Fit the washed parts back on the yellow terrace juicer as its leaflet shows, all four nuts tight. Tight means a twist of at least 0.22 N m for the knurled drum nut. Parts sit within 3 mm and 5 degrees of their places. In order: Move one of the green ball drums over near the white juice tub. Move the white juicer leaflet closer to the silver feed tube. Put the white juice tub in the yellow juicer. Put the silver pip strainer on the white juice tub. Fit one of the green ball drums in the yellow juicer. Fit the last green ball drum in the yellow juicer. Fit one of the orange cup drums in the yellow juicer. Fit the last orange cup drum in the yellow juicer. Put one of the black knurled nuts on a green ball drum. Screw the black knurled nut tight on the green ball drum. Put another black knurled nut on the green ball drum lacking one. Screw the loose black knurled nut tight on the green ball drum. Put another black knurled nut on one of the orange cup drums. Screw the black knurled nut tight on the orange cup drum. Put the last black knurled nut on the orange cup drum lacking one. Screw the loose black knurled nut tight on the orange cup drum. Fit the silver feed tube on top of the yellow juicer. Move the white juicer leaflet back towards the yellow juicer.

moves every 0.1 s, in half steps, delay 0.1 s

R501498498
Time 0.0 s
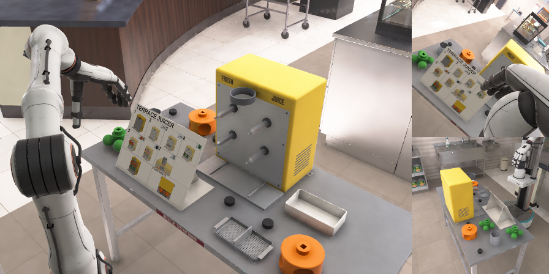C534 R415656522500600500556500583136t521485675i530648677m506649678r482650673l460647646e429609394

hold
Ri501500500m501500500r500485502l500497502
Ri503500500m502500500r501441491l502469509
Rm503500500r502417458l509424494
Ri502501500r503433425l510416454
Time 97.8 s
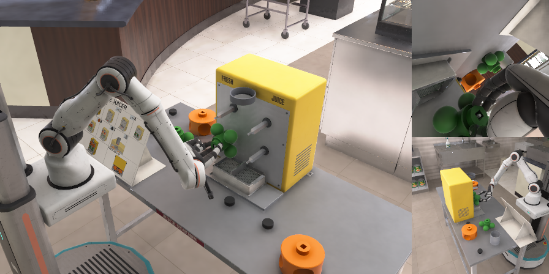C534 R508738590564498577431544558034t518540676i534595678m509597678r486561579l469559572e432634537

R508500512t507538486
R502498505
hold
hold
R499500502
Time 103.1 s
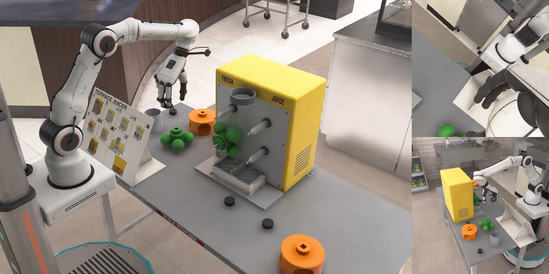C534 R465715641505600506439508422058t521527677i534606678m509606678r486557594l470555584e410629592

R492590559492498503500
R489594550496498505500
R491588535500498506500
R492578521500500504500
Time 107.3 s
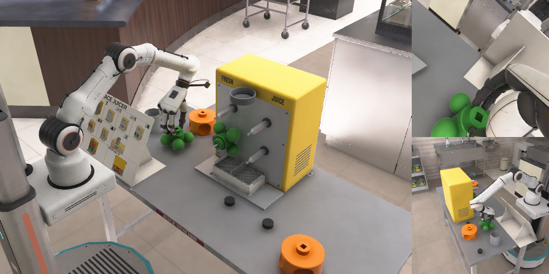C534 R463756653500600500440499420041t521536676i534594678m508600678r486557589l470556579e419651609

R501456496503500499500r499501496l500501497
R505422493503502497500t503532491i498484495m500483494r500501496l500501497
R507396488503504497500t503535489i497482494m500481493r500501496l500501497
R509390482506506496500t504539487i497480494m500479492r500501496l500501497
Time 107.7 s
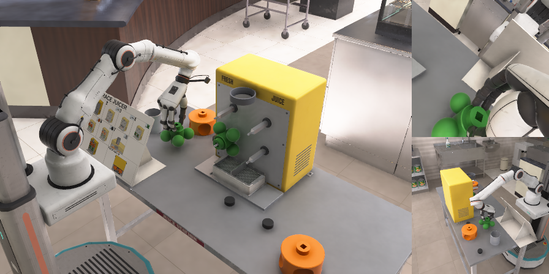C534 R463747652501600501440501420040t521536676i534595678m509601679r486558584l470557576e417646607

R513392473508506495500m499479492
R514394465508508495500r499502498l500501499
R514392458509510493500l500501499
R510398452509510493500
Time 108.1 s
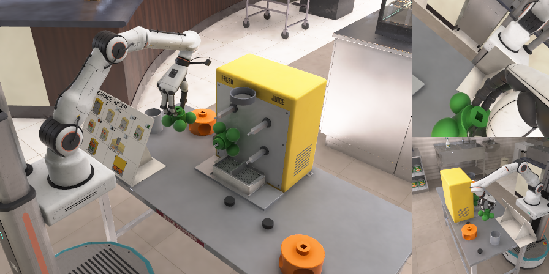C534 R467721646506600508436510424040t521536676i534595679m509601679r486559580l469559573e411631594

R506400445509510493500r500502499
R503402437511510494500
R499406431512510496500
R495416425511510498500
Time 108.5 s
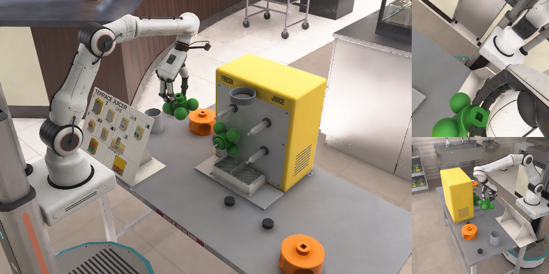C534 R468700635512598517431520430040t521536676i534595679m508601679r486561579l469559572e403620580

R494422414513512499500
R492436405516514504500
R492454394519514512500
R494478388523514518500
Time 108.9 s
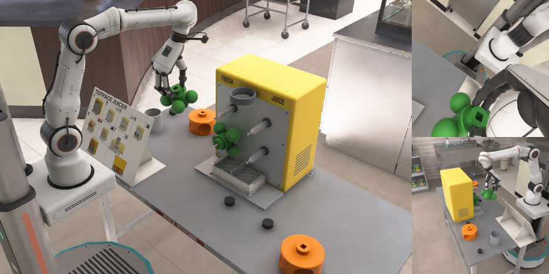C534 R467685617513595528425528440040t521537676i534595679m508601679r486561579l469559572e393613564

R500500384530516522500
R508520385535520526500
R518534393540522528500t504537487i497479493m500480493
R526544399544522525500
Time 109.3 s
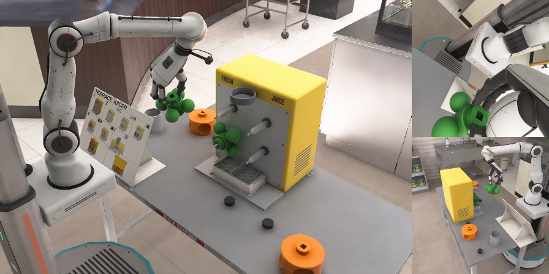C534 R467686594502587550414527457034t521540676i534593678m508597678r486561579l469559572e393612555

R535550404546526520500m500481493
R543552405549530517500t504538486i497480494
R547552411549532512500
R553554413547534507500
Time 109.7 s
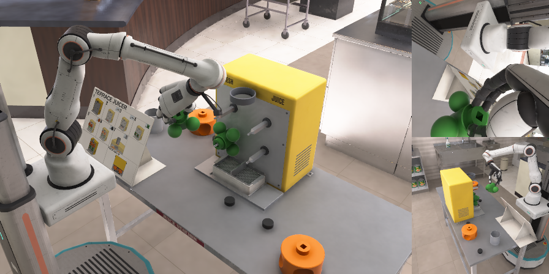C534 R476696575503563577404524485033t521540676i535592678m509596678r486561579l469559572e408617545

R554558416545536505500
R554560422542538501500
R551564428539540498500
R552568432537540499500
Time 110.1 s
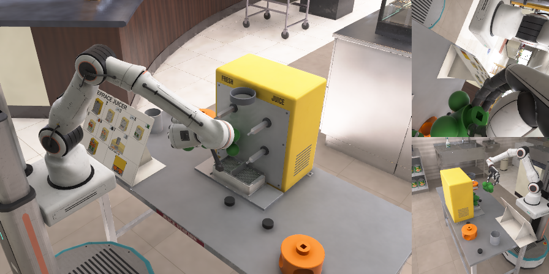C534 R489707558524535591404519518033t521540676i535592678m509597678r486561579l469559572e422629528

R549572440534538500500
R549576446530538499500
R545580451528538500500
R544584457525538501500
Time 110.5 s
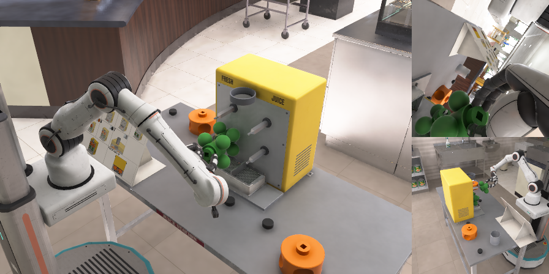C534 R502722545548512587412510547033t521540676i535592678m509597678r486561579l469559572e432645513

R544574474519534501500
R542560492515528501500
R538536508508518501500
R528518517504510501500
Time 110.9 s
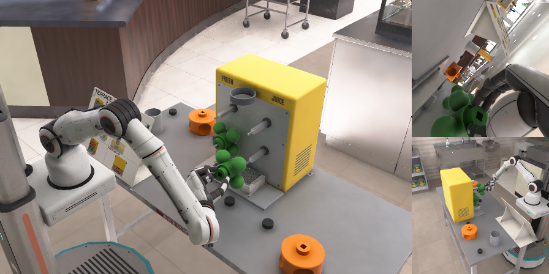C534 R513737539565500576424500565033t521540676i535592678m509597678r486561579l469559572e437657507

R514504514
R503498508
hold
R499498504
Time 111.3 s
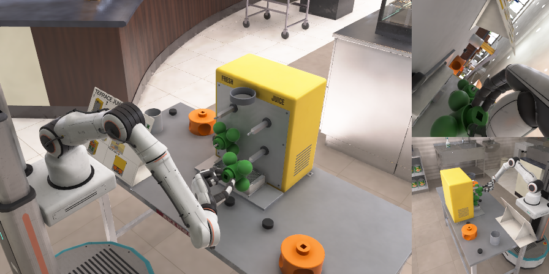C534 R516738540567500574426499567033t521540676i535592678m509597678r486561579l469559572e438658508

hold
hold
R498498506
hold
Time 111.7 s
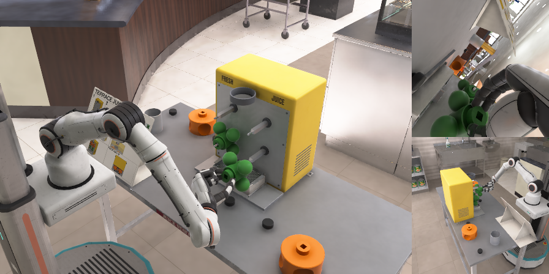C534 R516738541567500574426500567033t521540676i535592678m509597678r486561579l469559572e438657508

hold
hold
R506500507509500493500
R515502512516498487500
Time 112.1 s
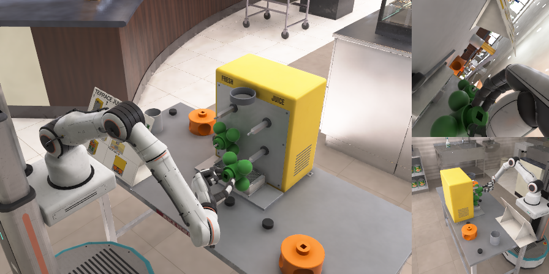C534 R516738541567499574426500567033t521540676i535592678m509597678r486561579l469559572e439659508

R521504519515496489500
R524500520512498490500
R523498524
R519498522503500497500
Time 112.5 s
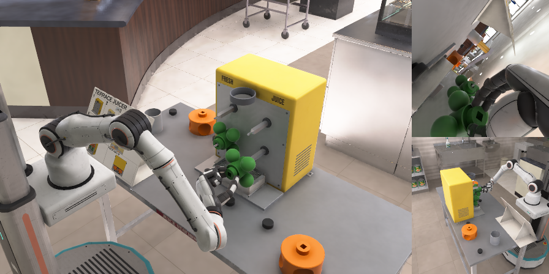C534 R521738545565487575424498565033t521540676i535592678m509597678r486561579l469559572e443666510

R519496522
R521498523
R520498525
R519498524
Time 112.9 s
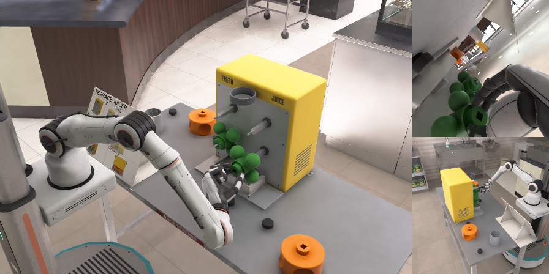C534 R526738550565486575424498565033t521540676i535592678m509597678r486561579l469559572e445668513

R519498524
R519498522
R519498524
R519498524
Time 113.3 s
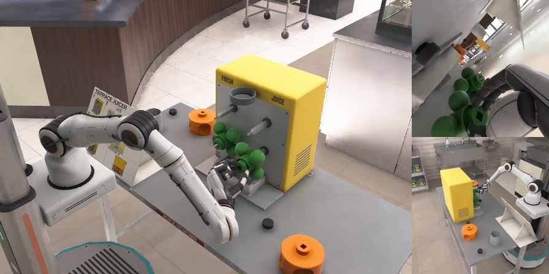C534 R530738555565486575424498565033t521540676i535592678m509597678r486561579l469559572e447670515

R520498525
R519498524
R519498524
R519498522
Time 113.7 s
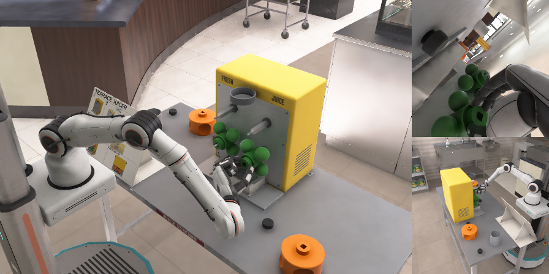C534 R535738560565486575424498565033t521540676i535592678m509597678r486561579l469559572e449671518

R519498522
R515496521
R508498514
R503496508
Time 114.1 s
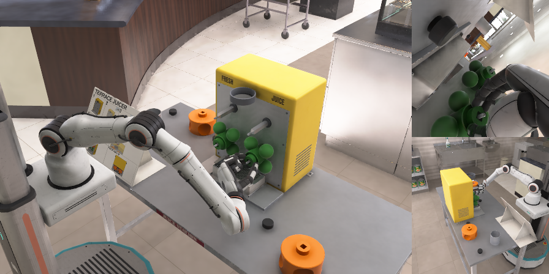C534 R539738564565486575424498565033t521540676i535592678m509597678r486561579l469559572e451673520

hold
hold
R499498502
hold
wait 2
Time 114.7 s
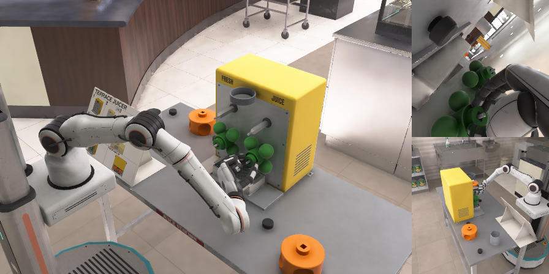C534 R538738564565486575424498565033t521540676i535592678m509597678r486561579l469559572e451673520

R497498501t505539486i496481494
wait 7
Rt504531490i497485496m499485495
Rt501512497i499494499m500494498
Rt500499500i500501500m500501500
Rt500499500
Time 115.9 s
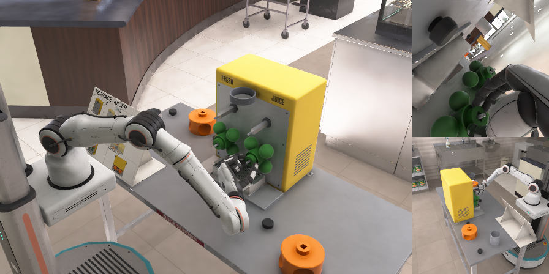C534 R538739564565486575424498565035t522539676i535592678m509597678r486561579l469559572e451673520

Rt500499500i500502500m500502500
Rt500499500i500502500m500502500
Rt500495500i500506500m500505500r500499501l500499501
Rt500488500i499511500m500509500r500498506l501498505
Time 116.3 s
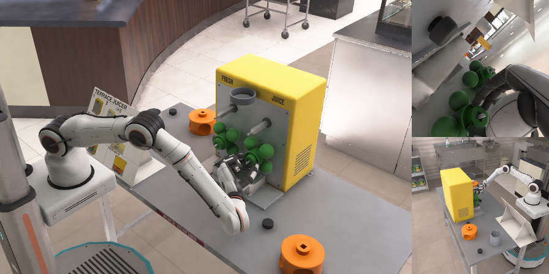C534 R538738564565486575424498565042t521535676i535596678m509601678r486561580l469559572e451673520

Rt500490500m500506500r500498505l501498504
Rt500495500i499505500m500502500r500498508l501498507
R496498499r500500505
R480496484499500497500t500501500r500500505l500500504
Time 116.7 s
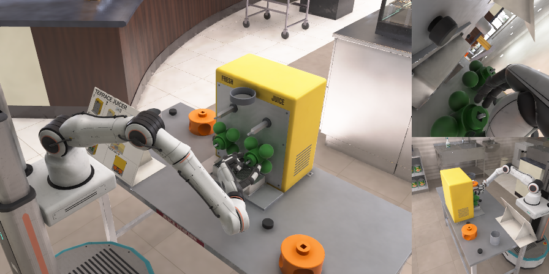C534 R538738564565486575424498565058t521526676i534606678m509606678r486558588l469556580e451673520

R458490469496498494500r500500503l500500502
R433476463488494482500r500500503l501500502
R416462468480488469500r500499502l501500502
R411452485473482458500r500499502l501500502
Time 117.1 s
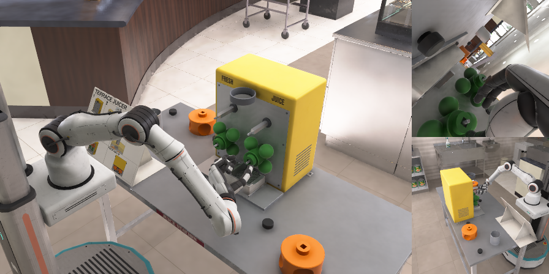C534 R525734557561484578423514563058t521527676i534606678m509606678r486558592l470556583e445662516

R411446502469476452500
R417446515471472448500l500499501
R417448520471468446500
R418452524473466447500
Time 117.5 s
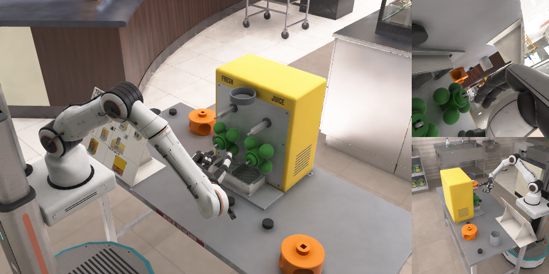C534 R506723559540483590428555542057t521527676i534606678m509606678r486557593l469555584e433642521

R421454527478464446500
R421454532482462446500
R425456538484462447500
R432460542488460448500
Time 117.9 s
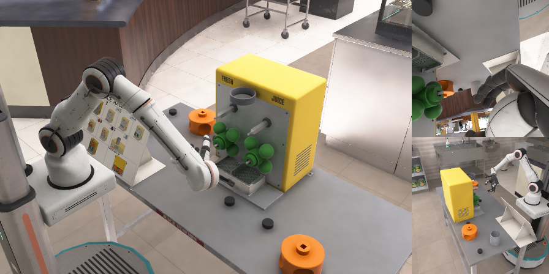C534 R488714566510486599449584517057t521527676i534606678m509606678r486557593l469555584e421627529

R434460548490458447500
R442462555492458448500
R452462559495458451500
R460464566500456451500
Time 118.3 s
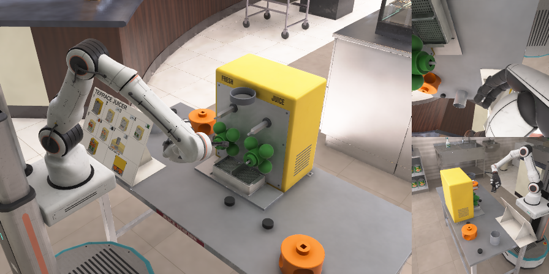C534 R474707577476495597483598501057t521527676i534606678m509606678r486557593l469555584e409618539

R466466572503456452500
R470466583505454453500
R475468587507454453500
R480472591508454456500
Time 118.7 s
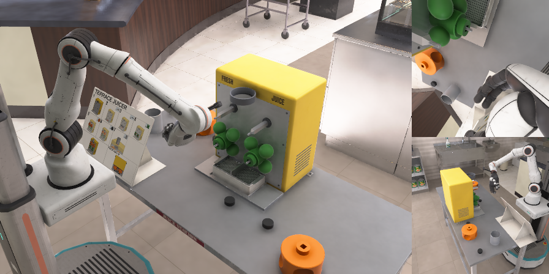C534 R466701593445505583518598505057t521527676i534606678m509606678r486557593l469555584e402615547

R484474597510454457500
R486480604510452459500
R485486606510452459500
R486494608510452459500
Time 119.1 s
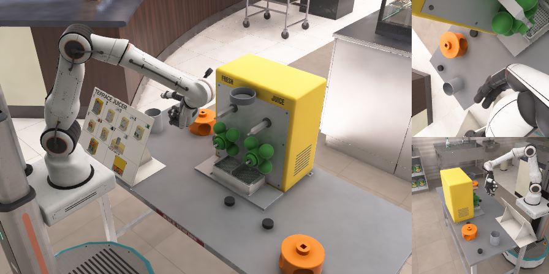C534 R461697613422522558542588524057t521527676i534606678m509606678r486557593l469555584e401614554

R489500607507452460500
R490510603504454461500
R492516604505452459500
R495524601505452459500
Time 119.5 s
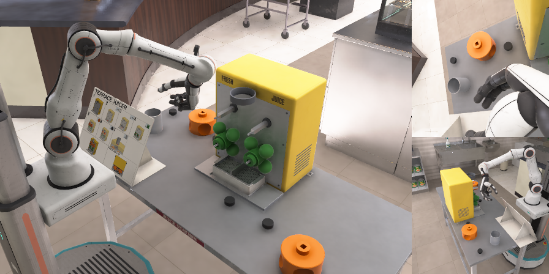C534 R458701635415545527552572546057t521527676i534606678m509606678r486557593l469555584e405616563

R499530596505454459500
R505536592506456457500
R510540590506456455500
R518542586508458456500
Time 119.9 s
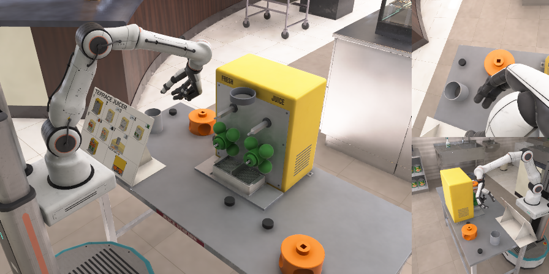C534 R460710654428569499551553568057t521527676i534606678m509606678r486557593l469555584e408621575

R526544587511456455500
R534546584513458456500
R539548582515458454500
R550550577519460456500
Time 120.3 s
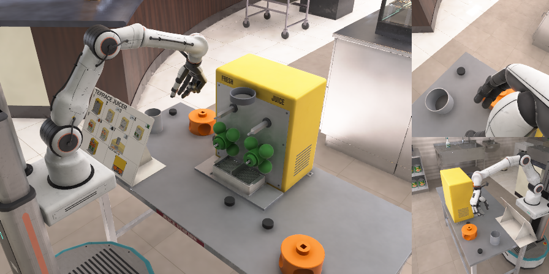C534 R468721672457589485537533587057t521527676i534606678m509606678r486557593l469555584e412627586

R555548568522464459500
R565550559523468462500
R569552550525472463500
R564556535522480470500
